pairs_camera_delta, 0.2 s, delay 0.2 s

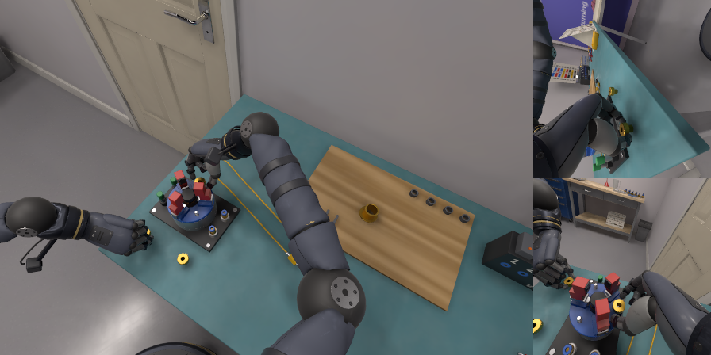R -155 7 703, -27 74 62, -79 -54 30, 19, tips 15 23 124, 15 71 125, 7 44 74, -10 40 66, -22 39 60. L -291 135 707, 28 1 96, -85 -47 25, 10, tips 15 -29 124, 15 -63 125, 7 -45 63, -10 -43 56, -22 -41 51. Camera 703, 2 -52 -86

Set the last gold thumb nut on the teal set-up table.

R: position x=+0 y=+0 z=+0 rotation rx=+0.0 ry=+0.3 rz=+0.6 grip=-19 thumb thumb_x=+0 thumb_y=+12 thumb_z=-2 index index_x=+1 index_y=-10 index_z=-2 middle middle_x=+0 middle_y=+0 middle_z=-1 ring ring_x=+0 ring_y=+1 ring_z=-1 little little_x=+1 little_y=+1 little_z=-1 | L: position x=+0 y=+0 z=+0 grip=-10 thumb thumb_x=+1 thumb_y=-16 thumb_z=-5 index index_x=+2 index_y=+16 index_z=-5 middle middle_x=+0 middle_y=+0 middle_z=+0 ring ring_x=+0 ring_y=+0 ring_z=+0 little little_x=+0 little_y=+0 little_z=+0
